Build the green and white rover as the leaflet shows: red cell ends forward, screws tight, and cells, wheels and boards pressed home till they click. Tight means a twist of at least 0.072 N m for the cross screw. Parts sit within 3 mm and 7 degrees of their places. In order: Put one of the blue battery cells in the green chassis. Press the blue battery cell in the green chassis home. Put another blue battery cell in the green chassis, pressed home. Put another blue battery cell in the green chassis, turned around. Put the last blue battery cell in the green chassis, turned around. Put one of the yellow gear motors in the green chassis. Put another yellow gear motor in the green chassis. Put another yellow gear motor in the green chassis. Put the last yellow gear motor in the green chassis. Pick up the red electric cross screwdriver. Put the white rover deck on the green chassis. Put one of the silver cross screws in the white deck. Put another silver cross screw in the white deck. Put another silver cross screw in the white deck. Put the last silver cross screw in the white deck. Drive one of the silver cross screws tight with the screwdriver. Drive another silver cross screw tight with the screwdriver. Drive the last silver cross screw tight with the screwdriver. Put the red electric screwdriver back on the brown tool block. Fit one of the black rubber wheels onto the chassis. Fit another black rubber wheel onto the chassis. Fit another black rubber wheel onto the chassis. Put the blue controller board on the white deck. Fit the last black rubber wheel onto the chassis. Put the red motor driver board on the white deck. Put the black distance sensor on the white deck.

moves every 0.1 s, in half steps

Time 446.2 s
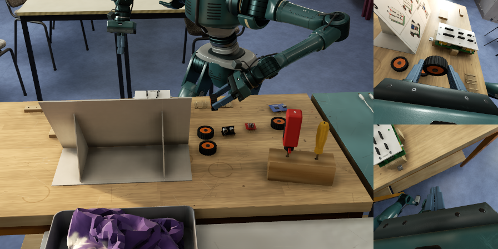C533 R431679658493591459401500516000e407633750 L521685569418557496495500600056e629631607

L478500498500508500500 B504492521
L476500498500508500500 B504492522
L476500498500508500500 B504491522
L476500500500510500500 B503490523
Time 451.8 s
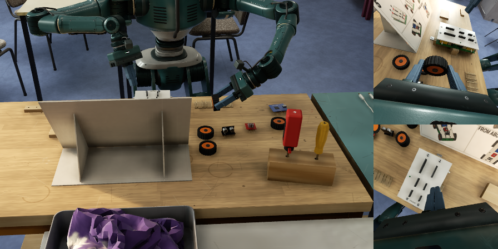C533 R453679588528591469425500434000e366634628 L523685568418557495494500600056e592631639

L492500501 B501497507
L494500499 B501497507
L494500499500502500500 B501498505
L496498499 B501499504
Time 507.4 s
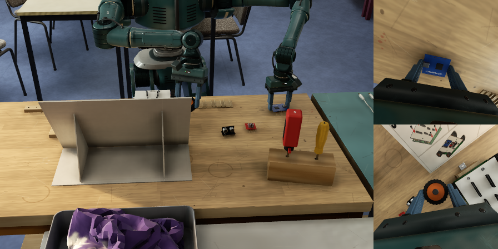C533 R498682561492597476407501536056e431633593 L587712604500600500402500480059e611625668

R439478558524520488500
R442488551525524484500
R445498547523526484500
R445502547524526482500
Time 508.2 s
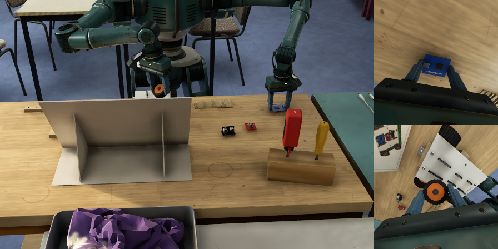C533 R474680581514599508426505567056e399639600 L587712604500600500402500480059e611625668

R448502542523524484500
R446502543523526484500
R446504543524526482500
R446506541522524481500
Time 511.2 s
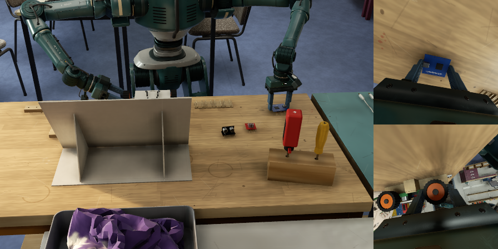C533 R443702606588547505495499600056e353633650 L587712604500600500402500480059e611625668

R516498503
R512500500
R506500499
R502500500
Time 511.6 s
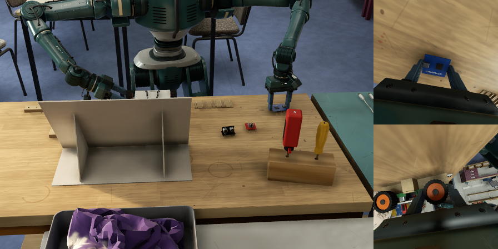C533 R445702606588547505495499600056e354634649 L587712604500600500402500480059e611625668

hold
hold
R500500500
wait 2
R502500500
hold
R502500500
hold
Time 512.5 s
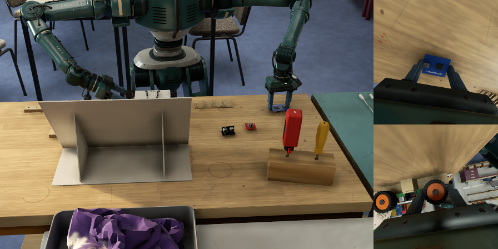C533 R446702606588547505495499600056e354634649 L587712604500600500402500480059e611625668

hold
hold
hold
R500502498
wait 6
R502500500
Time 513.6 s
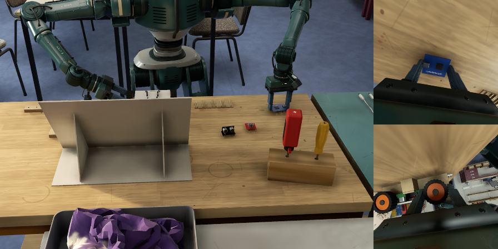C533 R446702606588547505495499600056e354635648 L587712604500600500402500480059e611625668

R506500501
R508500499
R508500499
hold
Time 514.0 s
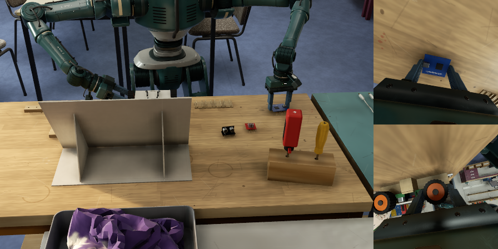C533 R447702606588547505495499600056e354635648 L587712604500600499402500480059e611625668

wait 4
R502500500
R504500501
R506500501
R506500499
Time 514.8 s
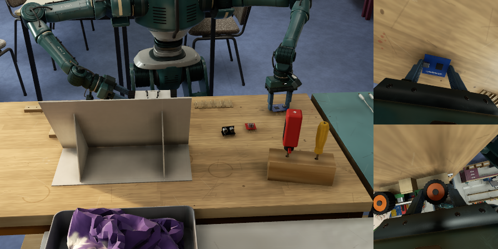C533 R448702606588547505495499600056e354635648 L587712604500600500402500480059e611625668

R508500499
R510500500
R512500500
hold
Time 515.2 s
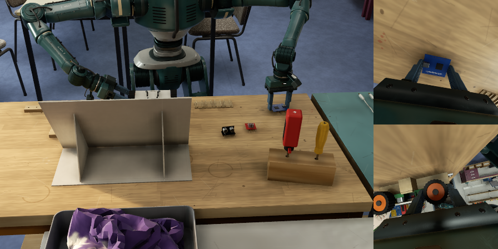C533 R448702606588547505495499600056e354636647 L587711604500600499402500480059e611625668

R512500500
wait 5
R510500500
R508500499
R504500499
R502500498
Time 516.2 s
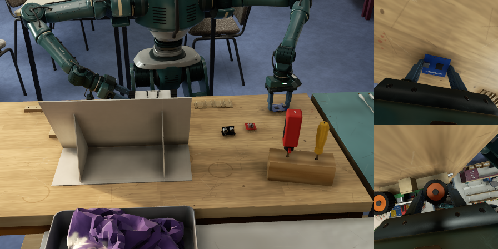C533 R448702606588547505495499600056e354636647 L587712604500600499402500480059e611625668

hold
R500500500
R498502500
R496502499
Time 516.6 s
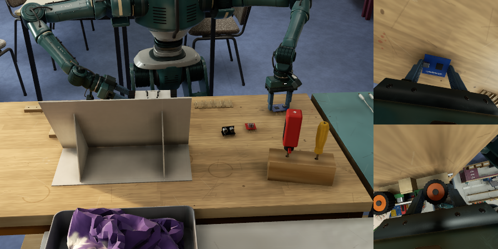C533 R448702606588547505495499600056e354635647 L587712604500600500402500480059e611625668

hold
R496502499
hold
R496500499500500500500
hold
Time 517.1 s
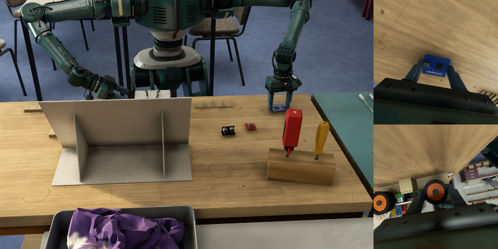C533 R448702606588546505494499600056e354635648 L587712604500600500402500480059e611625668

hold
hold
hold
R496500501
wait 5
R498500500
R500500500500500500518
hold
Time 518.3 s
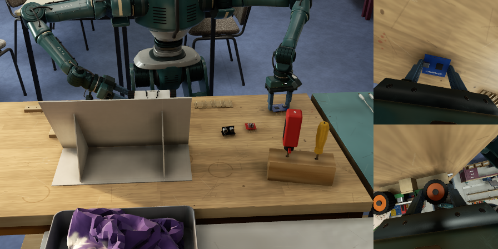C533 R447702606588546505494500600057e354635648 L587712604500600500402500480059e611625668

hold
hold
hold
hold
R494498501 L500492500
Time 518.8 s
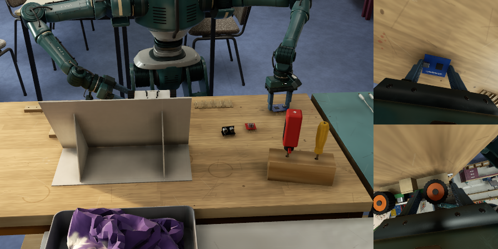C533 R447702606588546505494500600074e354635648 L587712604500600500402500480059e611625668

R486496500 L500484500
R478494498 L500472500
R472494497 L500466500
R466492496 L496456499e499478504
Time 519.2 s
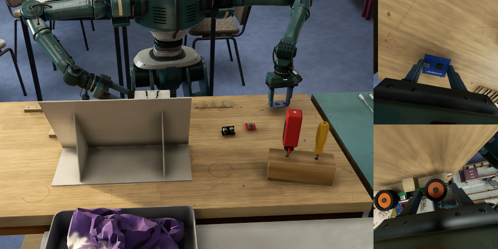C533 R443701606588546505494500600074e353633650 L587706604500600499402500480059e611624670

R464490496 L489448496500502500500
R465484494502498490500 L473448491500510500500
R469480492502494478500 L457458488502522500500
R471476491503490472500 L442468486502530500500
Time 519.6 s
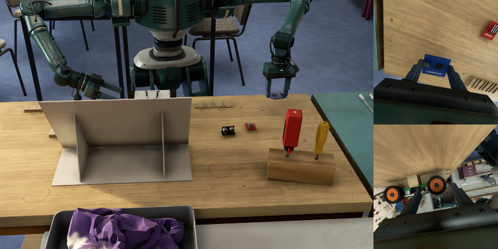C533 R436698605591540507493499600074e353631651 L582696603500600500401500487059e610619669

R475474492503490470500 L432476484500534500500
R481476495503492474500 L426480485500536500500
R487482496502494480500 L424480482500538500500
R494490497500496490500 L424482482500538500500e470482454
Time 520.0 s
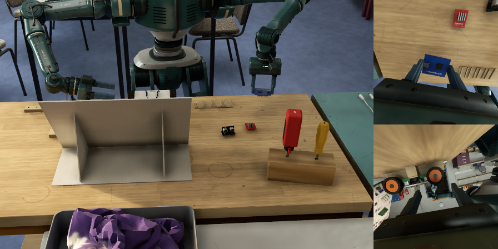C533 R431693603597523513486499599074e353634649 L567692599500600500401500513059e606617660

L422482482500538500500
R500500500 L422480484500536500500
L424482484500536502500
L424482484500536502500
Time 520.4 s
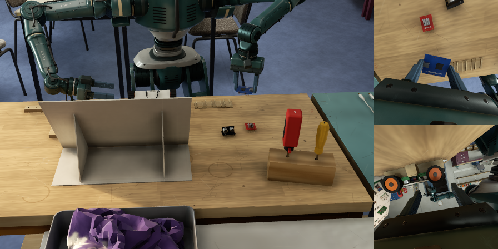C533 R431692603597521514486500599074e353634649 L551688596500600500408500539059e598614650

L422482484500536500500
L422480482500538500500
L424482480500538500500e449488456
L420488480500536502500
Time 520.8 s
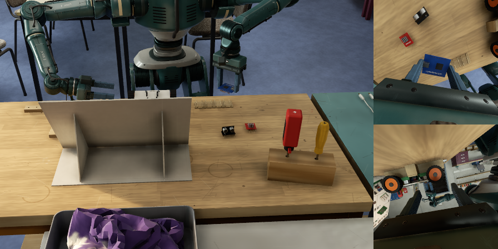C533 R431692603597521514486500599074e353634649 L535684592500600500422500563059e588612641

L412492478500534502500
L408496478500534500500
L407498477500534500500
L405500477500534500500
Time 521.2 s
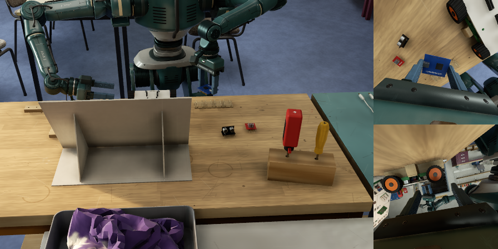C533 R431692603597521514486500599074e353634649 L516683587500600501441500580059e574612631

L402502479500534502500
L400500478498534502500
L400498480498536502500
L402498481500534500500
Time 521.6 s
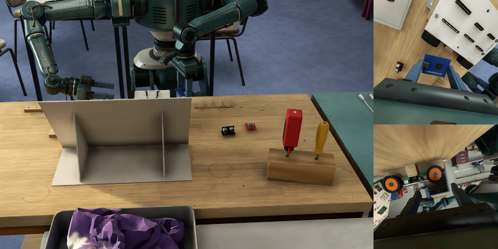C533 R431692603597521514486500599074e353634649 L495683583500600500463500593059e556615624

L402498479500534500500
L408500480498534500500
L420506484498530500500
L439514487498522502500
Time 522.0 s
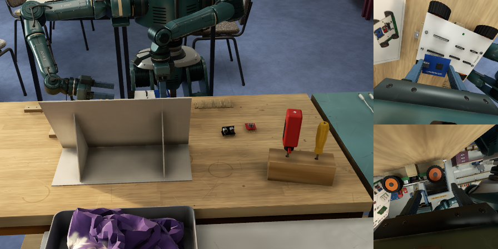C533 R431692603597521514486500599074e353634649 L475683579500600501486499599059e536619621

L457522492500514502500
L474528495500508502500
L486530498500506500500
L494526499
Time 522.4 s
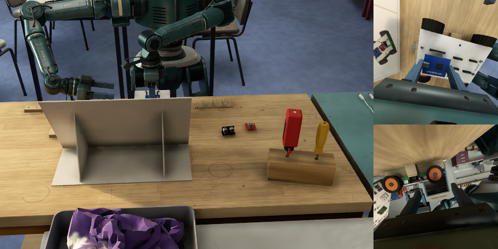C533 R431692603597521514486500599074e353634649 L469688578500600501494499600059e529624621

L496518499
L498510500
hold
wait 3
L500504500500502500500
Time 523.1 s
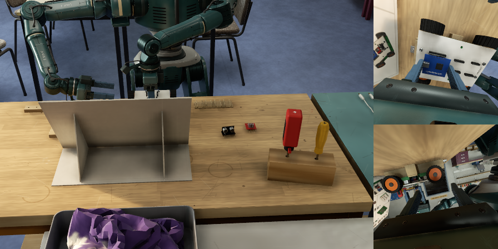C533 R431692603597521514486500599074e353634649 L468691577500600501494499600059e528625621

L500508500
L500510500
L498508500498500502500
L498506500
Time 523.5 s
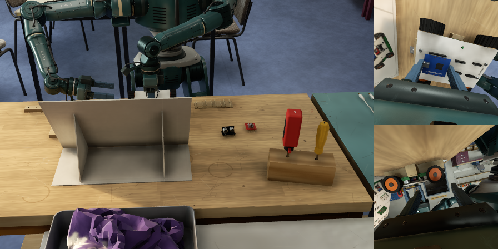C533 R431692603597521514486500599074e353634649 L468693577499600500495500600059e529626621

L500502500500500500500
hold
L500500500
hold
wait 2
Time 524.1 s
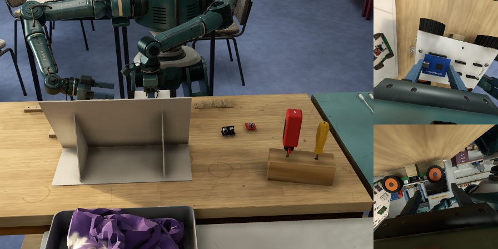C533 R431692603597521514486500599074e353634649 L468693577499600500495500600059e529626621

L498502498
L498504498
L500506500
L500506500
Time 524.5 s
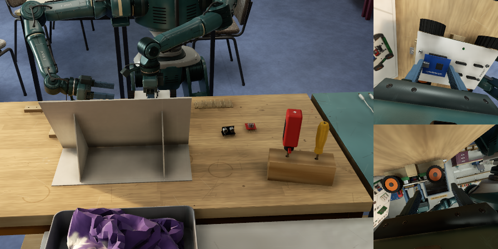C533 R431692603597521514486500599074e353634649 L468694577499600500495500600059e528627621

L500506500
L500504500
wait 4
L500502500
hold
L500504500
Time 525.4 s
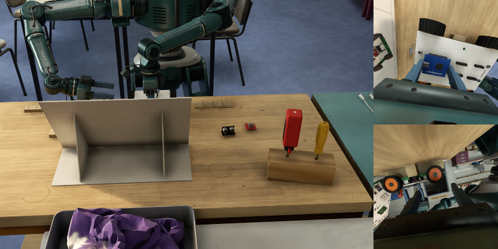C533 R431692603597521514486500599074e353634649 L468694577499600500495500600059e528627621

L500508500
L500510500
L500510500
L500512500
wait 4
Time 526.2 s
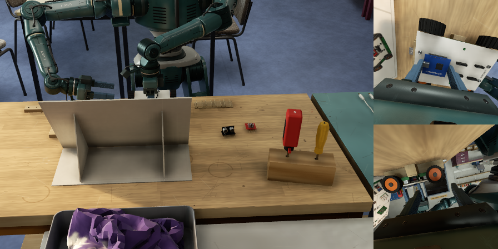C533 R431692603597521514486500599074e353634649 L468695577500600500495500600059e528627621

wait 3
L500510500
L500508500
L500506500
L500504500
L500502500
L500500498
L500496498
hold
L500494500
hold
hold
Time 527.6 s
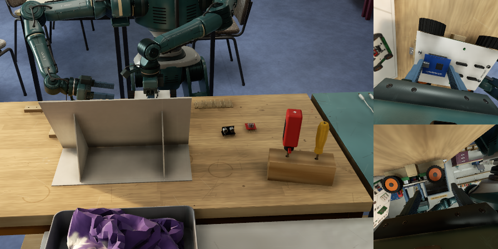C533 R431692603597521514486500599074e353634649 L468695577500600500495500600059e528627621

hold
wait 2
L500498500
L500500500
hold
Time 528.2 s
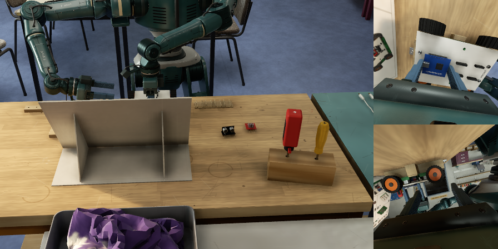C533 R431692603597521514486500599074e353634649 L468695577500600500495500600059e528627621

L500500502500500500514
L500500502500500500510
hold
hold
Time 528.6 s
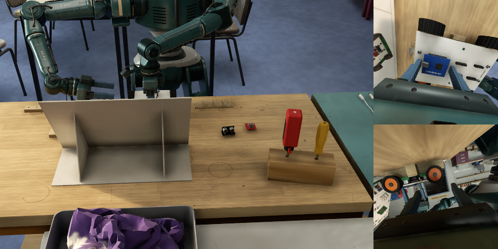C533 R431692603597521514486500599074e353634649 L468695577500600500495500600069e528627621

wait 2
L500492500
L502484500
L502472500
L502466500500498500500
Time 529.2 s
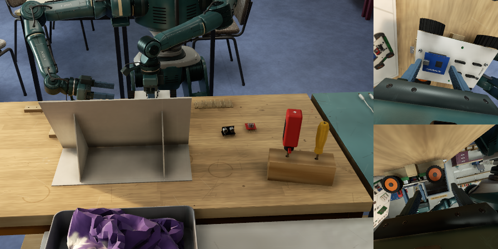C533 R431692603597521514486500599074e353634649 L468692577500600500495500600069e529626621

L512462500500496500500
L529464499500490500497e530468501
L545474498500478500507
L557488498500468500505
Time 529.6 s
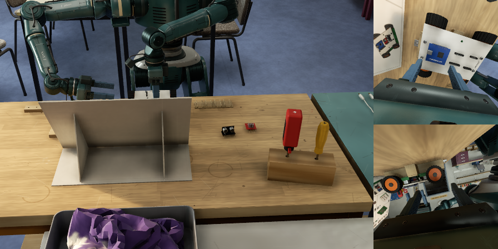C533 R431692603597521514486500599074e353634649 L474684577500600500487500599066e534620621

L567498498502464500500
L572500496502462500500
L574500495500462500500
L576498495500462500496
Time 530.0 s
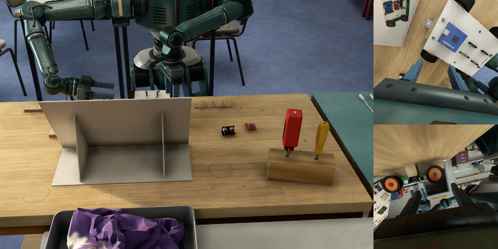C533 R431692603597521514486500599074e353634649 L488684576499600500460500592063e548617622

L576500493500462498500
L576502493502462498497
L576502495500462500500
L576500495500462500500
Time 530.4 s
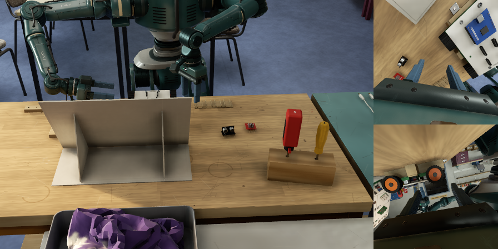C533 R431692603597521514486500599074e353634649 L505684575499600500436500577056e560616625

L576502495500462500500
L576506495500462500497
L576512495500462500500
L574514495502462498500
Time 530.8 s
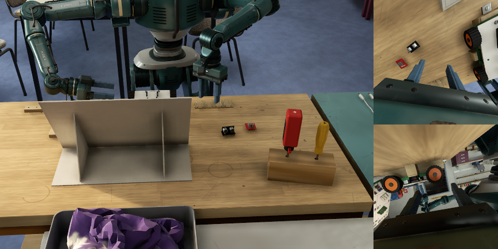C533 R431692603597521514486500599074e353634649 L521685574499600499418500557053e571616629

L574516493502462498500
L579514492500462500497
L578514494500462500507e537500521
L576516495500462500500
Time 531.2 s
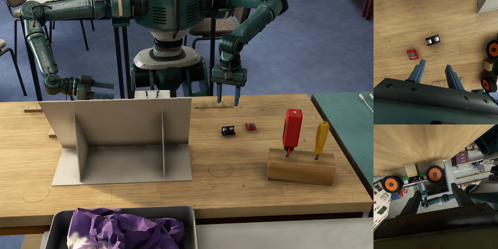C533 R431692603597521514486500599074e353634649 L537689573500600500405499532050e579617633

L570516494500462500500
L566520493500464500500
L558526494500468498500
L551534497500474498503
